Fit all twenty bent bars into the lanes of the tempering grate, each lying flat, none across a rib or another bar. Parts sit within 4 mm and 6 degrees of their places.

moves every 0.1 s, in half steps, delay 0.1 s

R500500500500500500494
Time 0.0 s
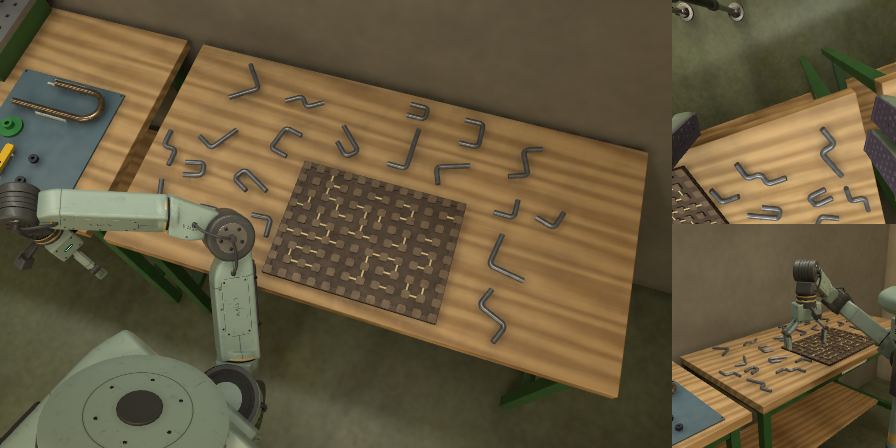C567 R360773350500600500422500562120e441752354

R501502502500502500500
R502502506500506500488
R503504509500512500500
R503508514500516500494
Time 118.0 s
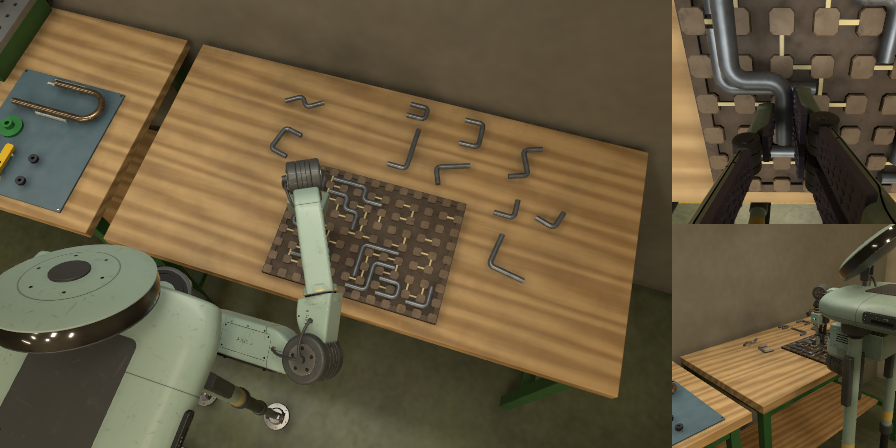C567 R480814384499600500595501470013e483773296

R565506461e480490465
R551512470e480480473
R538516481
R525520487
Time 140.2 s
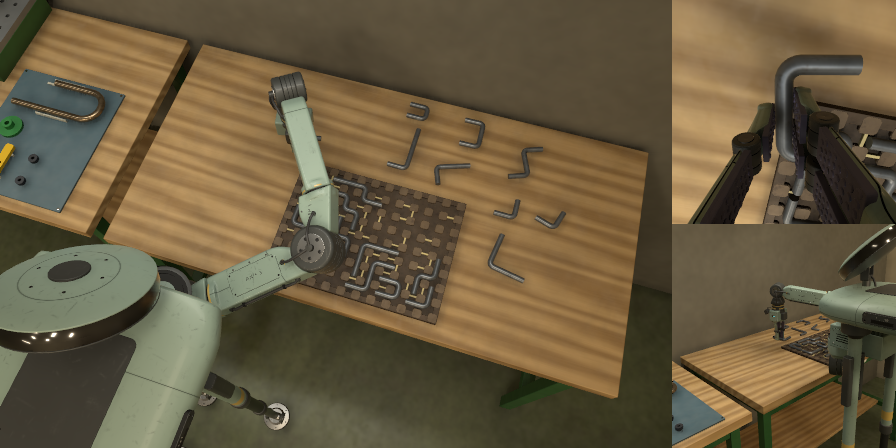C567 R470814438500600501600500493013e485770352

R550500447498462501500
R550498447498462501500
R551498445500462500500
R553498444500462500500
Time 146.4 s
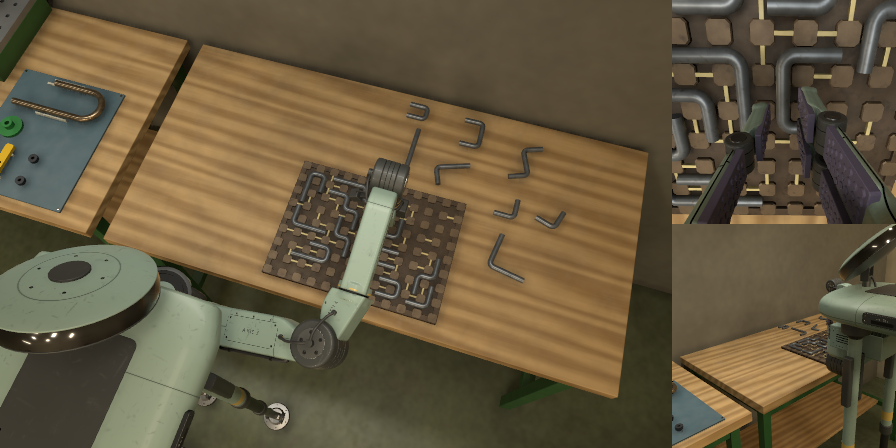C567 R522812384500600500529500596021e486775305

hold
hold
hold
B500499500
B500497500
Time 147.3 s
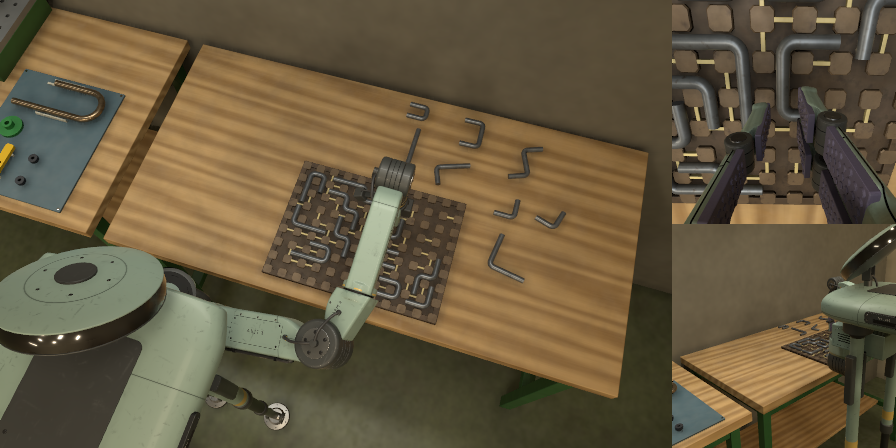C567 R526811383500600500529500596021e490774304

B502479500
B502476500
R502502499 B502474499
B502471499
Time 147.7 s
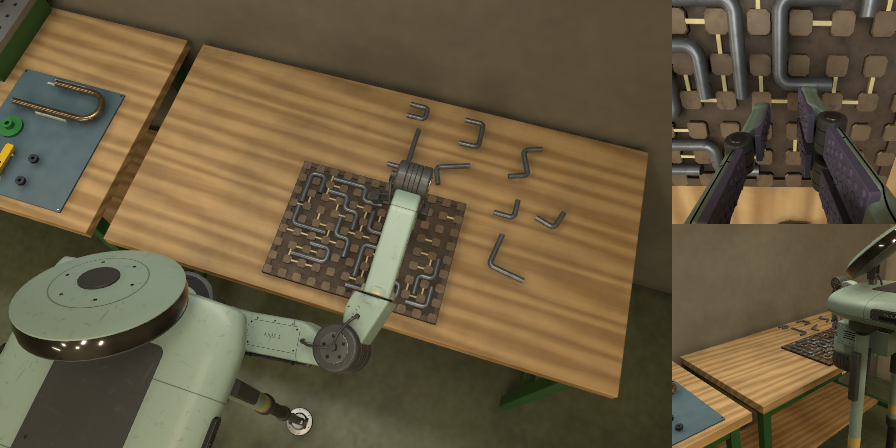C567 R534811381500600500529500596021e497774302

B503467500
B503465500
B503464500
B503462500
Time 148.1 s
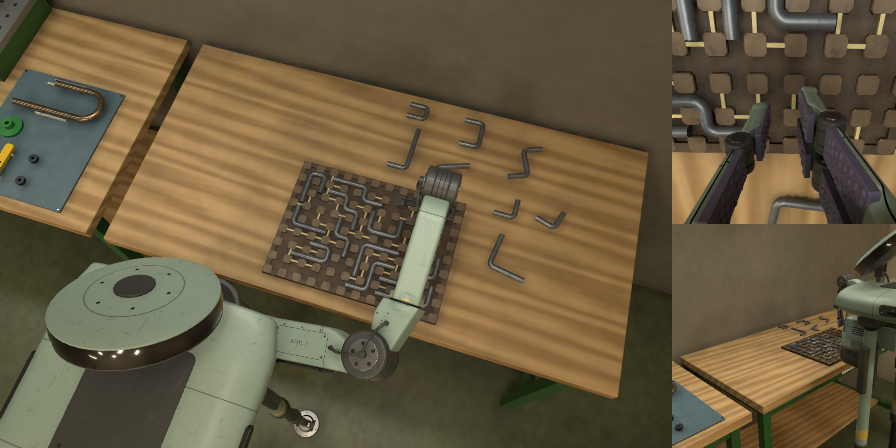C567 R549811378500600500529500596021e511774299

B503460500
B503458499
B503456499
B504457500
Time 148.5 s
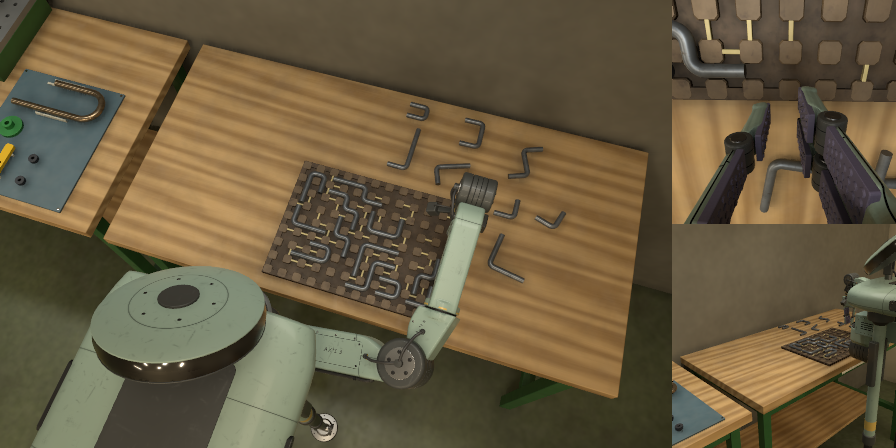C567 R566811374500600500530500596021e528774295

B504457500
B504456500
B503455500
B503455500
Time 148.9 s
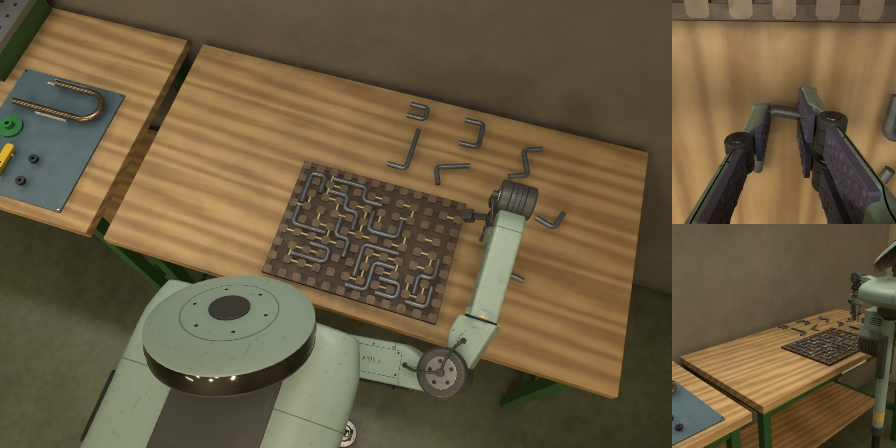C567 R585811369500600500529500596021e547774291

B503455499
B504457499
B504459500
B503460500
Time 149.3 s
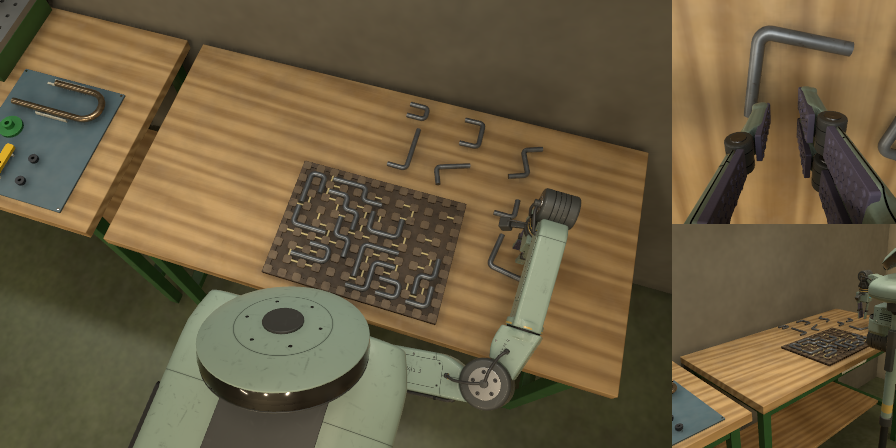C567 R606811364500600500530500595021e570774285

B503461500
B503463500
B503465500
B503467500
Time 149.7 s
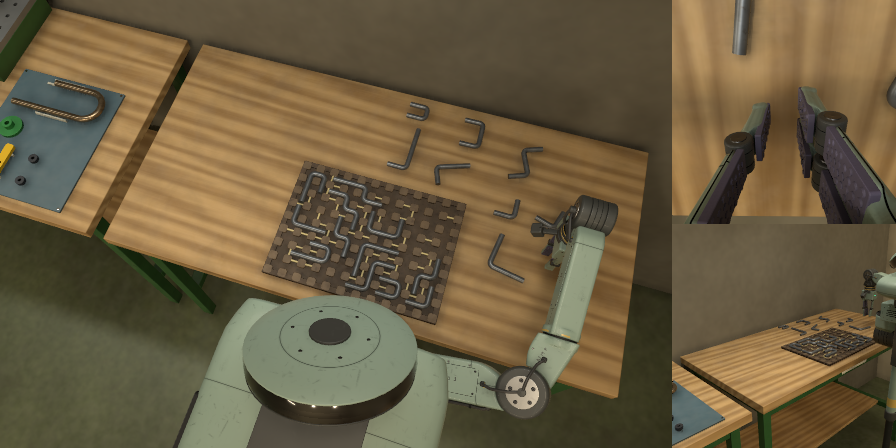C567 R620811361500600500530500596021e582774282

B502470499
B502473499
B502476500
B502479500
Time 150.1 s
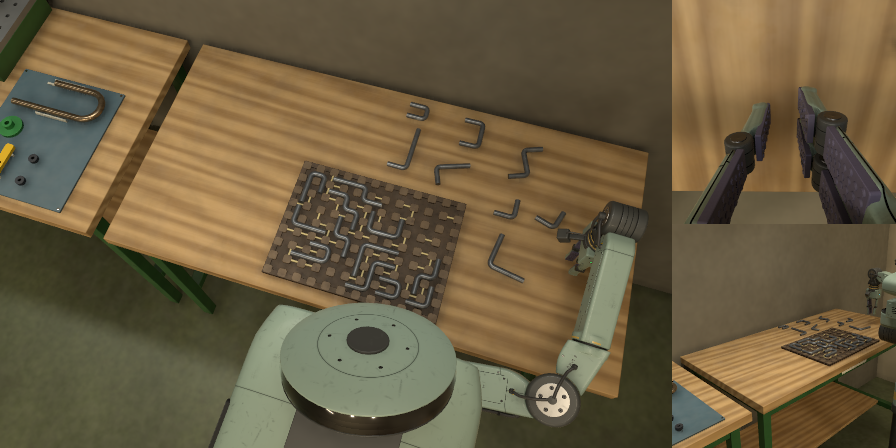C567 R633811358500600500530500595021e595774279

B501483500
B501486500
B501489500
B501492500
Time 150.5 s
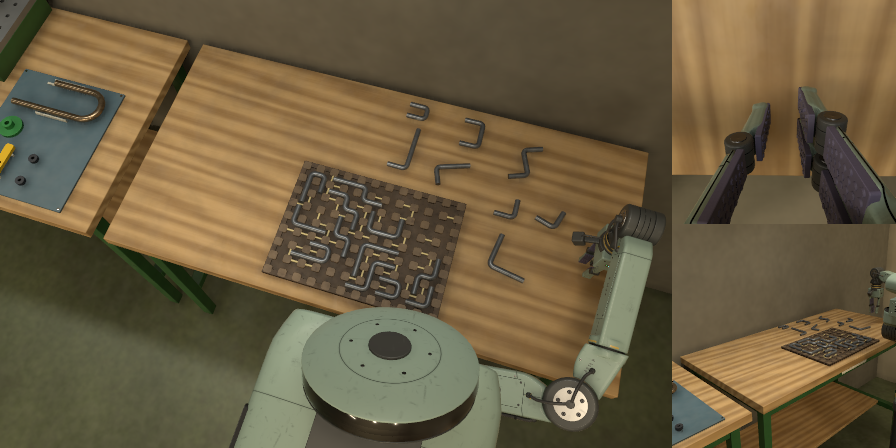C567 R640811356500600500530500595021e603774277

hold
hold
hold
R495508510500502500505
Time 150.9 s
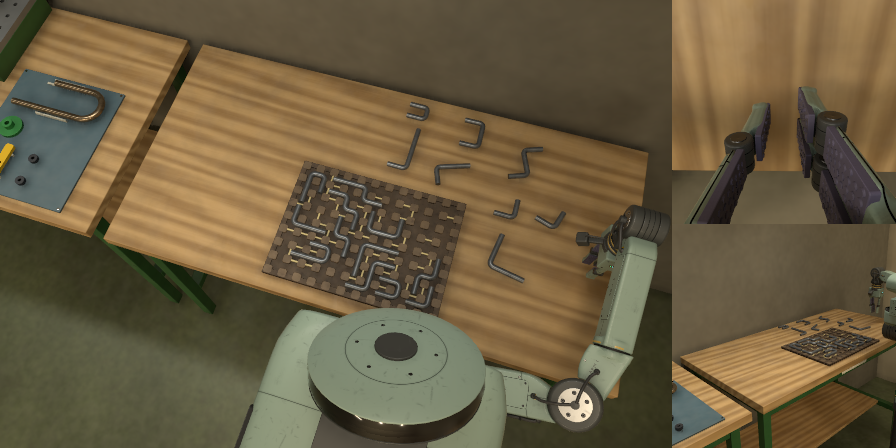C567 R641811356500600500530500595021e605774277

R491514522500506500500
R481510538500510500500
R473504551500514500500
R462502570499518498500
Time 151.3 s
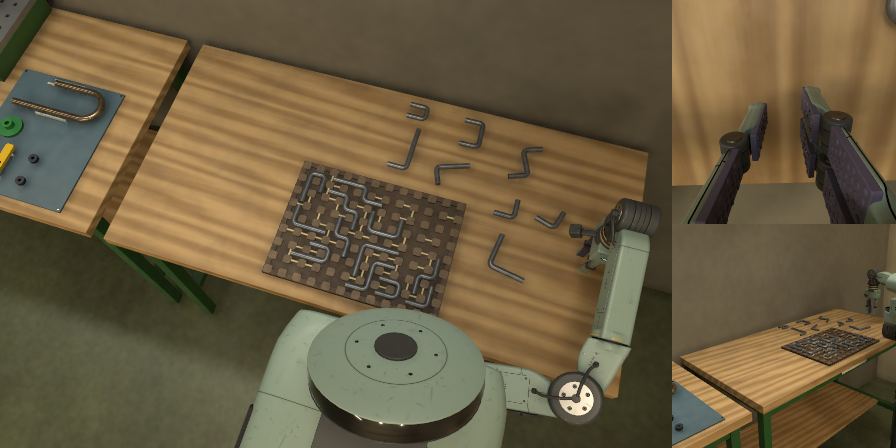C567 R638813362500600500535500594026e606775280

R455502585499520498504
R452502590500522500500
R453504587503522501500
R460510575502520499500
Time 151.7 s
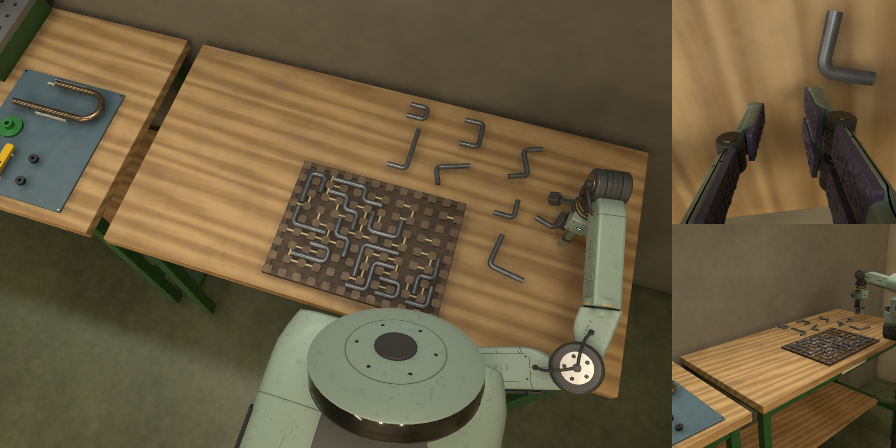C567 R627814383500600500551500586030e608772297

R469516559502516499500
R479520543500510500500
R486522528500506500500
R492516515
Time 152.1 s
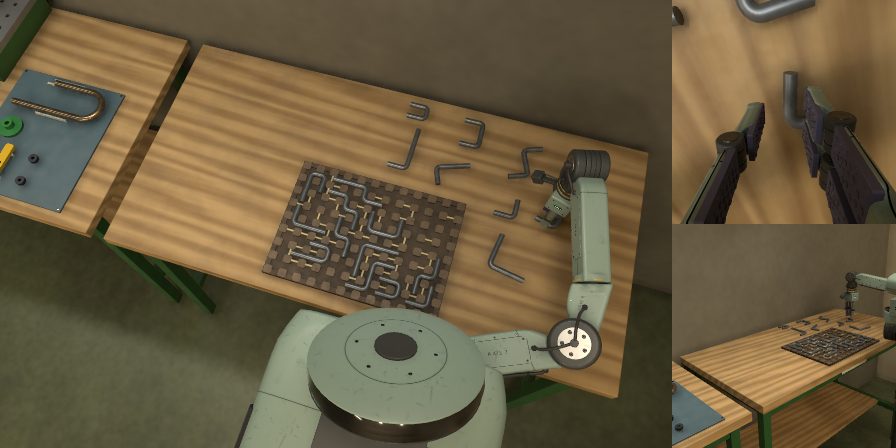C567 R623817392500600499558501581030e608772304

hold
hold
hold
R500508500
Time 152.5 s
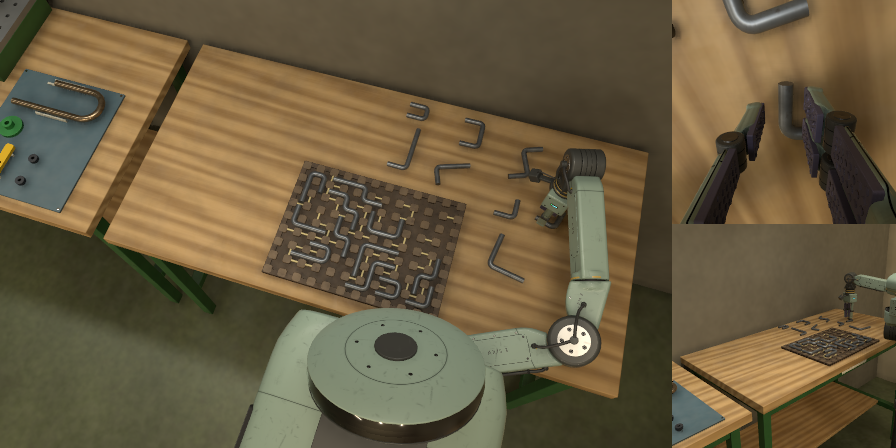C567 R622819393500600499559500581030e608773305

R500514500
R501522502
R501524502
R500522500
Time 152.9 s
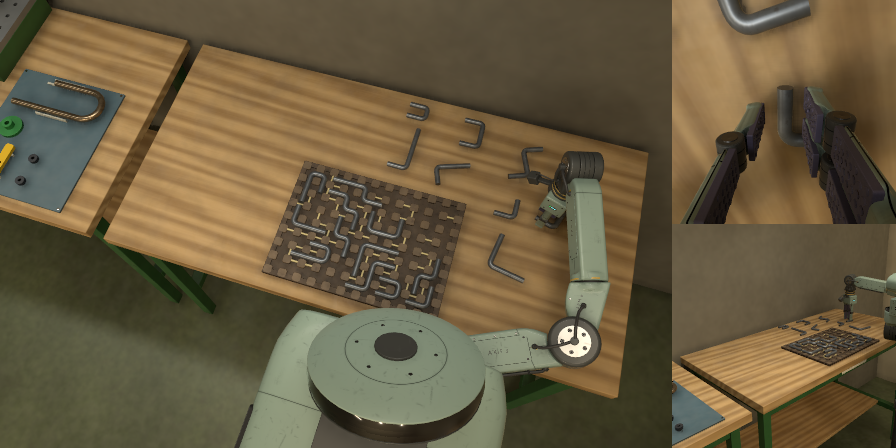C567 R622822393500600500559500581030e609774305

R502518499
R500512500
R500508500
hold
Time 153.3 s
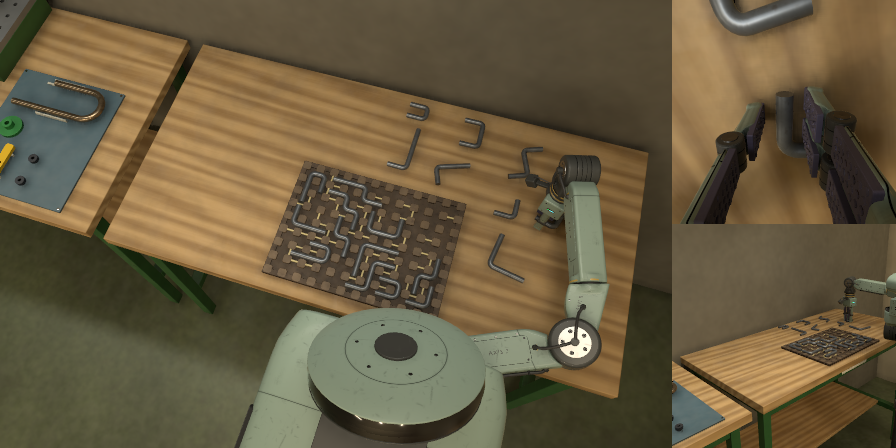C567 R622826393500600499559500581030e609776305

hold
R500500500500500500470
hold
hold
hold
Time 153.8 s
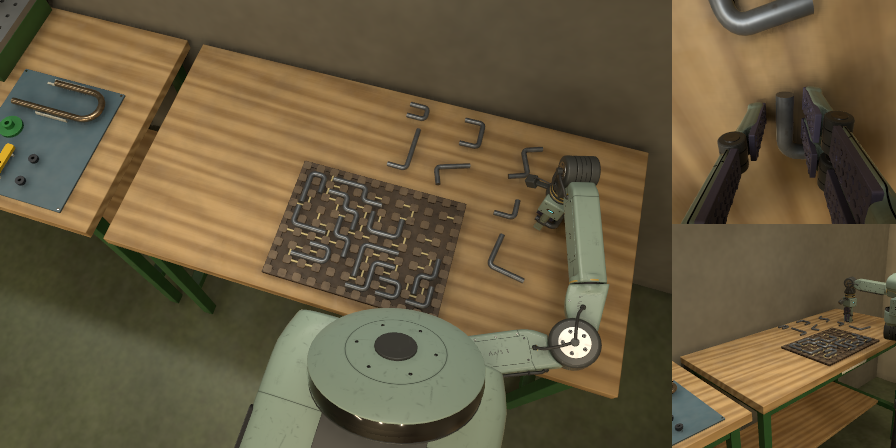C567 R622826393500600499559500581024e609776305

hold
hold
hold
hold
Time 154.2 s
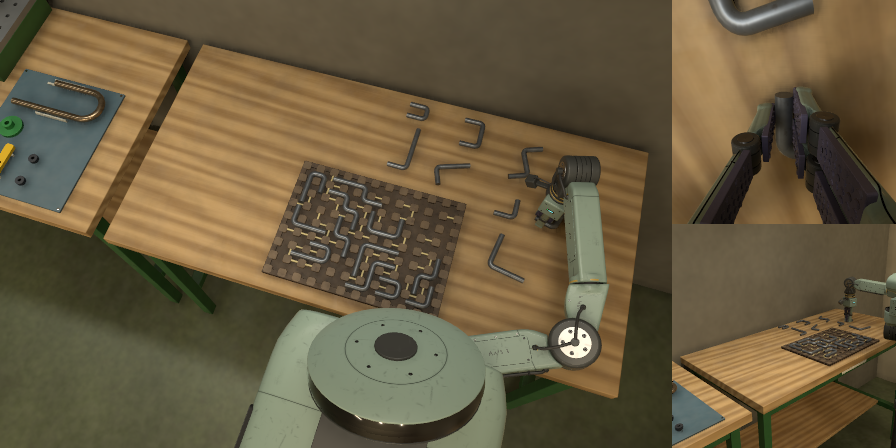C567 R622826393500600499559500581013e609776305

hold
hold
R500494500
R498486501
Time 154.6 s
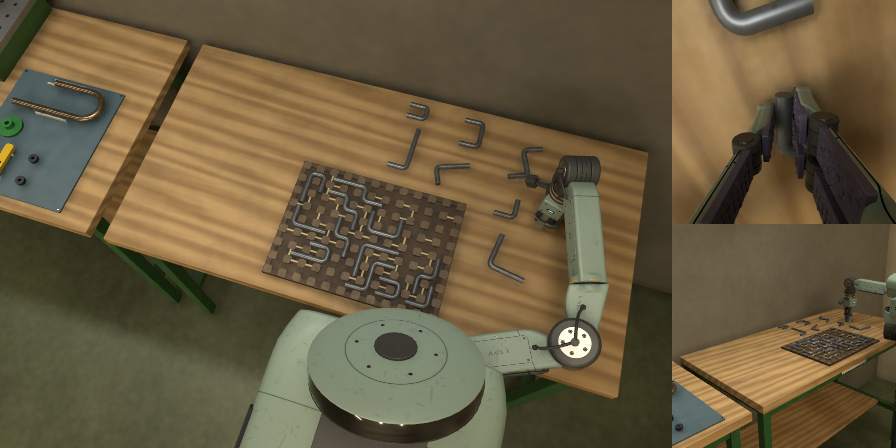C567 R622826393500600499559500581013e609776305

R498474501
R499464498500502500500
R497462499500504500500
R493466498500508500500
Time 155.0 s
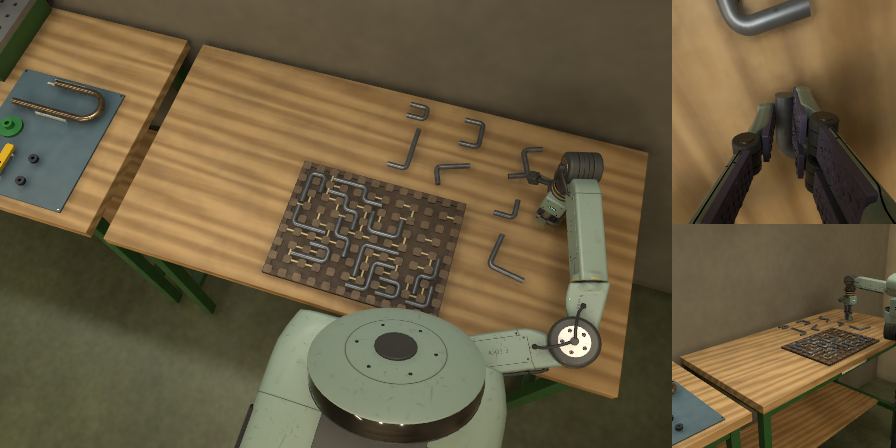C567 R622820393500600500560500580013e608773305

R486472496500514500500
R481478494500520500500
R474484492500526500500
R470490491500532500500
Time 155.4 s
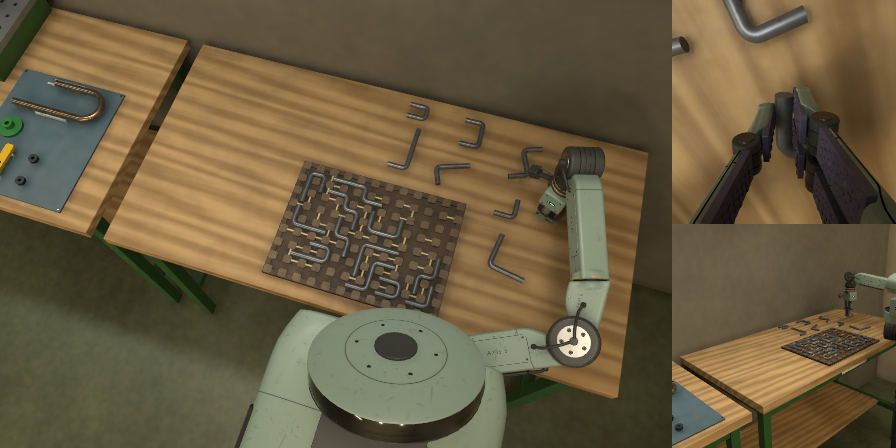C567 R619815392500600500567500574013e607770304

R466496488500536500500
R464498487500538500500
R462498487500538500500
R464498487500538500500
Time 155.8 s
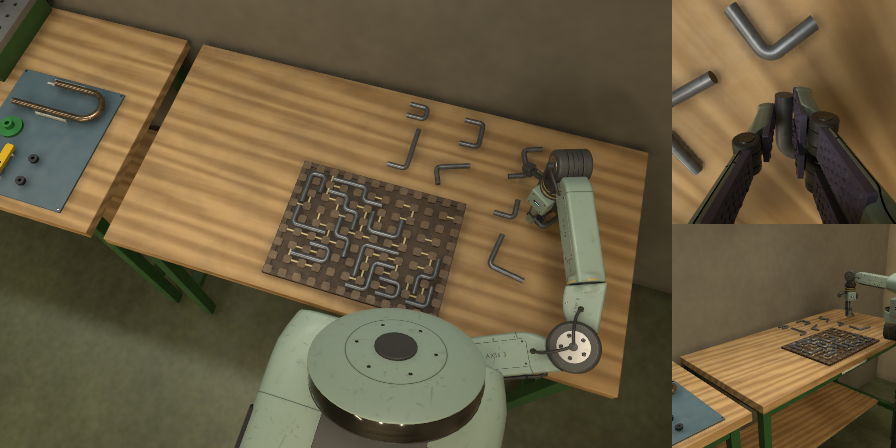C567 R612814390500600500584500554013e606767301

R464498487501538502500e502504487
R464500487501538502500e504512488
R466500486498538501500
R464500487498538501500
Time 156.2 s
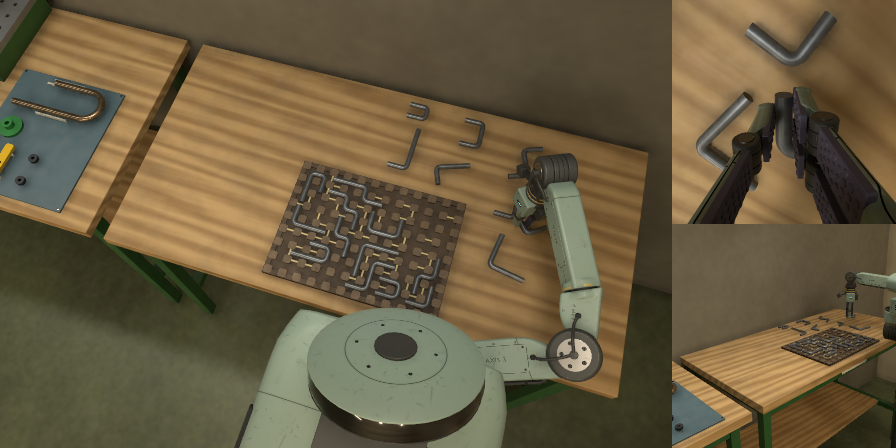C567 R604813387500600501596500528013e606766297

R464500487500538500500e503506491
R466500486500538500500e508518491
R466500488500538500500
R462500487500538500500
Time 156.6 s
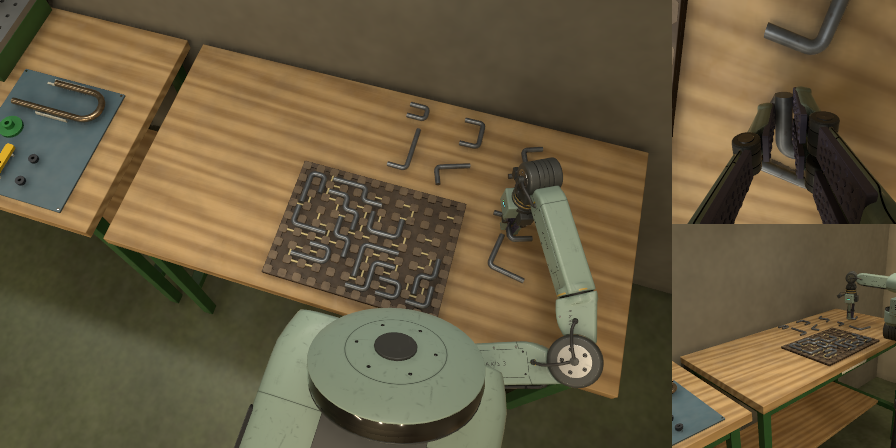C567 R596814384500600500600500499013e606766295

R460500488500538500500e501504496
R465500489501538502500e506514500
R465500489499538503500
R463500489498536501500
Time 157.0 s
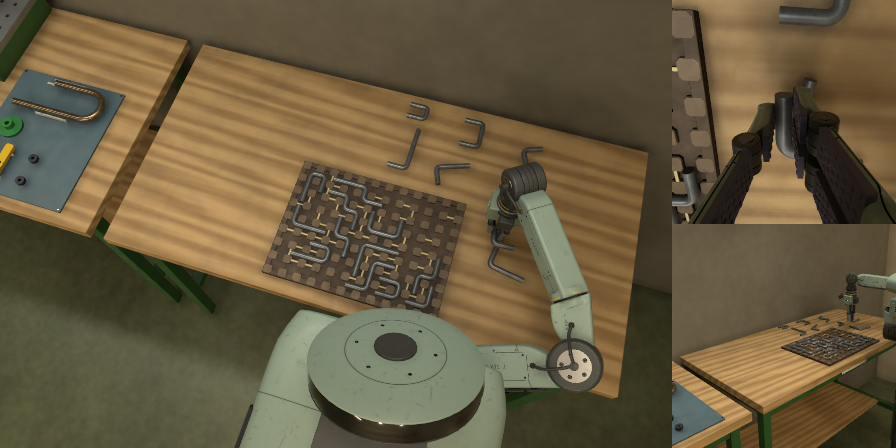C567 R587814381500600501594500467013e605765293

R462500487500538500500e501504497
R465500484500538500500e506514498
R466500486500538500500
R464500487498538501500e497496499
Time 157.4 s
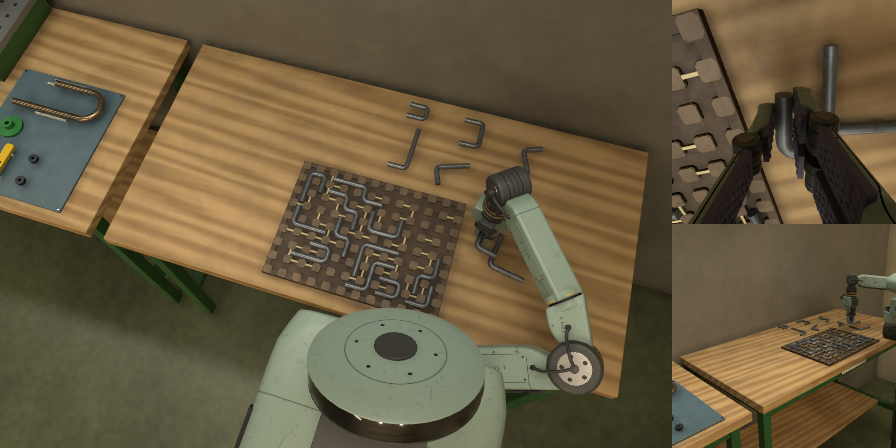C567 R580814379500600500583500445013e605766293

R462500487499538503500e504510505
R465500489501538502500
R464498487500538500500e497492499
R461498486500538500500e504504507
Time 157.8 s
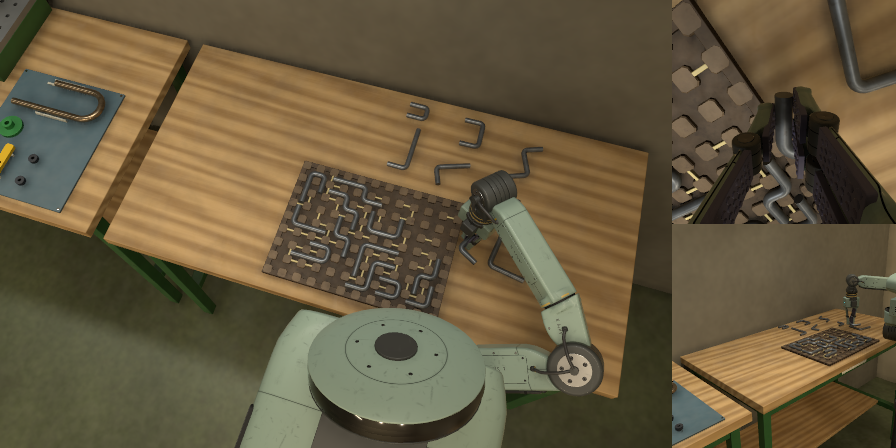C567 R572814376500600500561500421013e605765292

R462498487500538500500e502500506
R462500487498540501500e501502508
R462498487498540501500e502506512
R465500489500538500500
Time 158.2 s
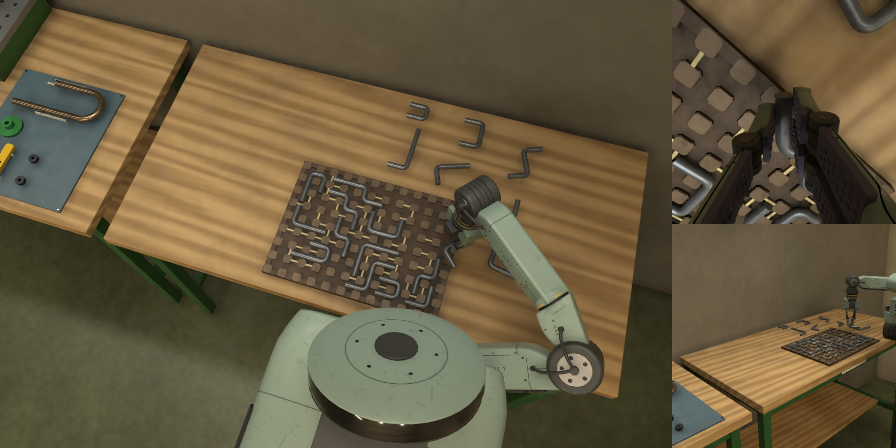C567 R564814373501600500539500408013e605765294

R464500487501538502500e496488501
R463500485501538502500e503502509
R465500489500536500500e499498511
R465500491498538501500e498496513
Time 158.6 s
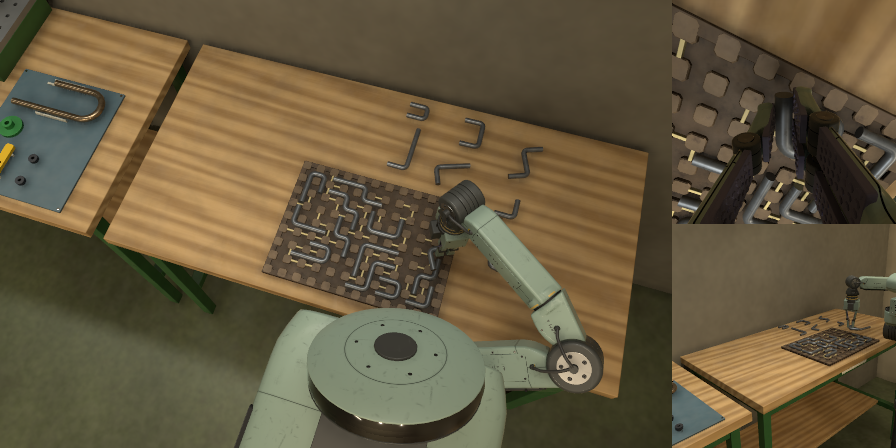C567 R555814370501600501508501400013e605764296

R465500489499538503500e501502516
R469504489501534502500
R474508492500528500500
R477510493500524500500e492486503
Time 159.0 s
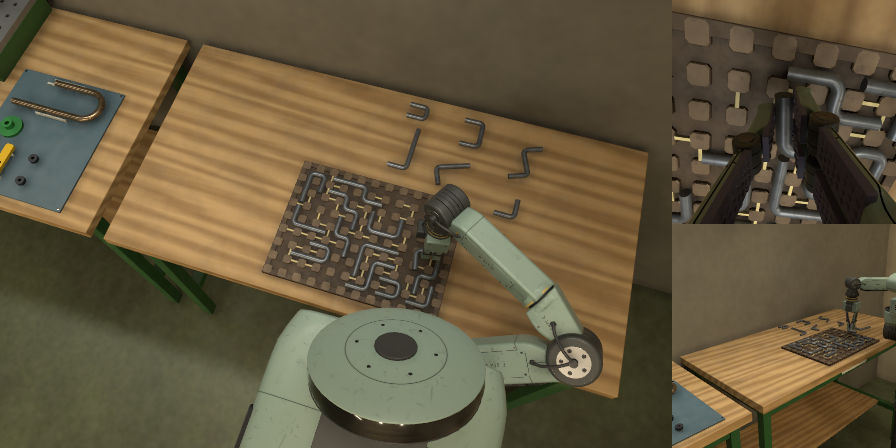C567 R548815368500600500481500402013e604761297

R484516495500516500500e503504508
R491518497500510500500e508514510
R495510497
hold
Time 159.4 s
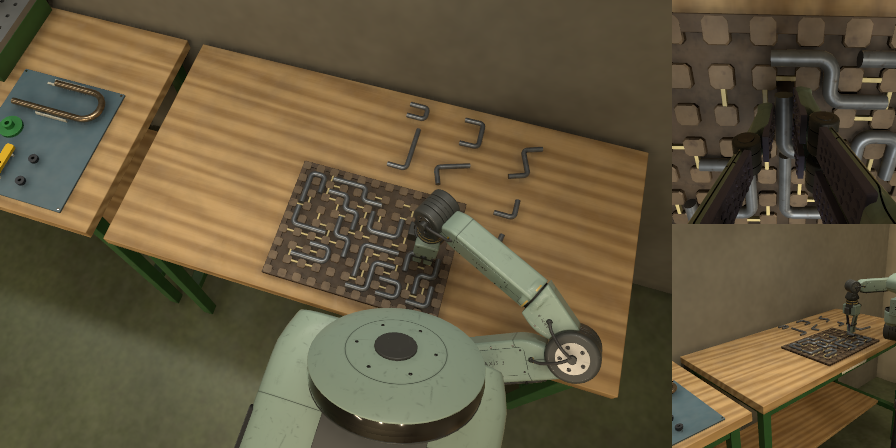C567 R545818367501600500470500405013e604763299

R500500500
hold
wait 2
R500500500
R500504500
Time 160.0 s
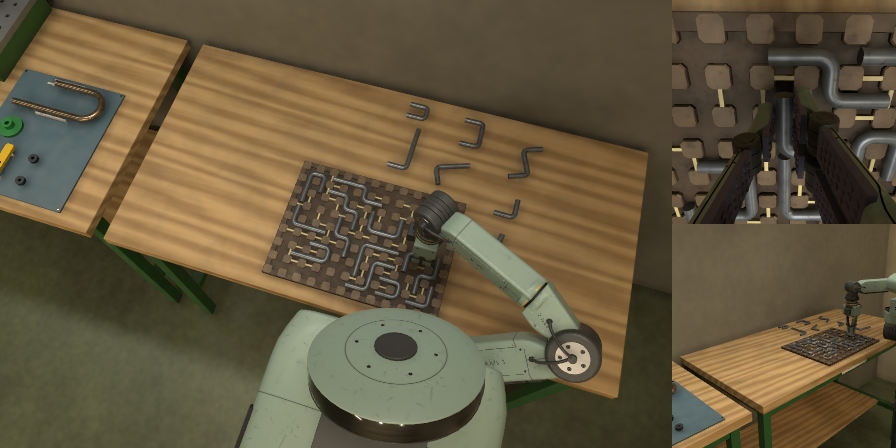C567 R545818367501600500470500405013e604763299

R498508501
R498510501
R500508500501502502500
R500508500
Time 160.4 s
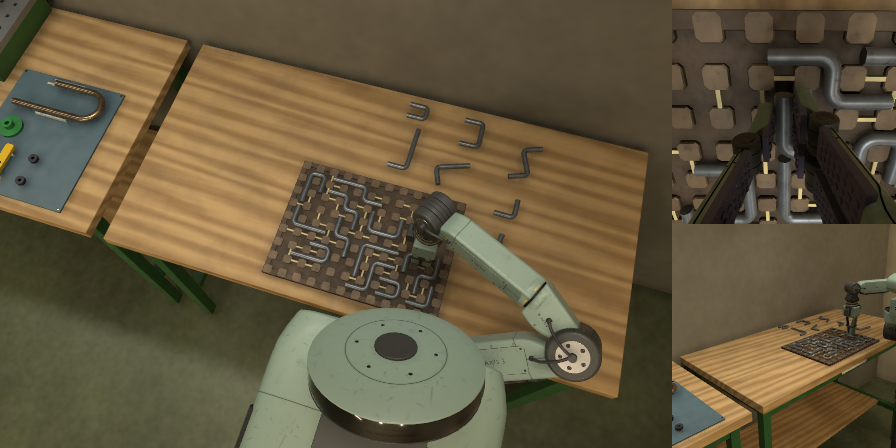C567 R544820367501600500470500405013e604763299

R500508500
R499508498
R499508498
R500508500
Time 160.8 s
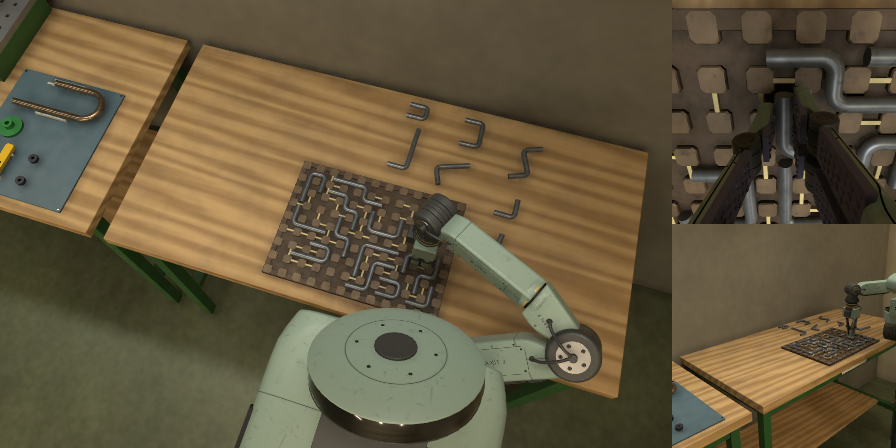C567 R544822367500600500469500405013e605764299

R500508500
R500506500
hold
hold
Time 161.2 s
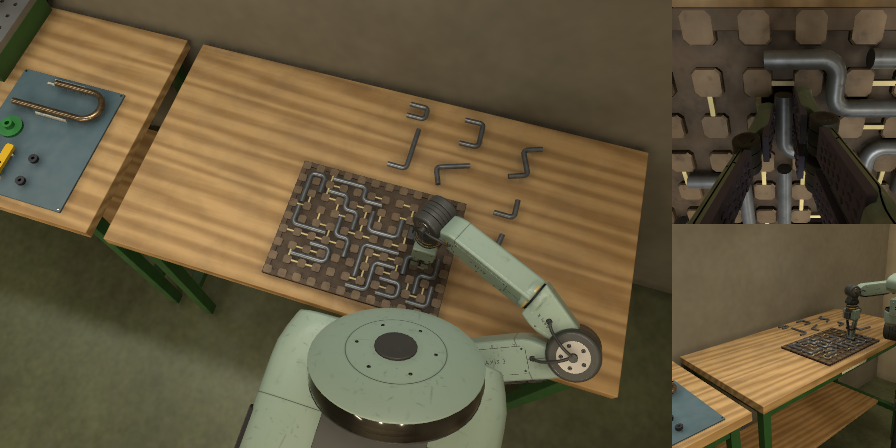C567 R544823367500600500469500405013e605764299

hold
R500500500500500500514
R500500500500500500508
hold
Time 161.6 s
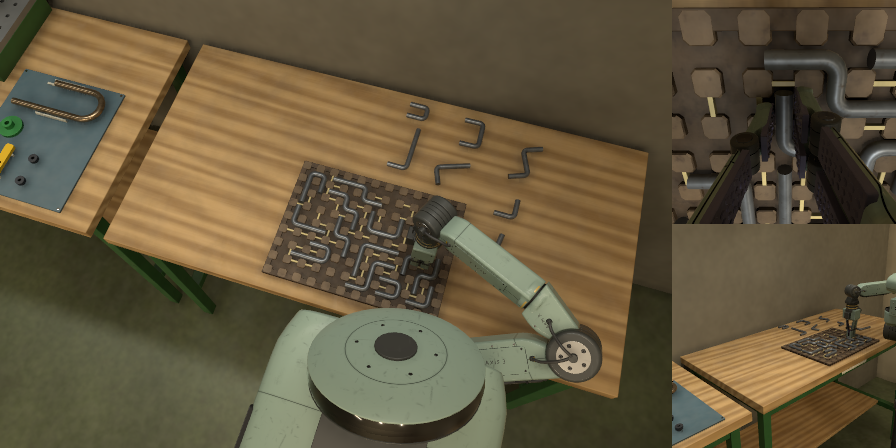C567 R544823367500600500469500405022e605764299

hold
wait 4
R500496500
R500488500
R502476499
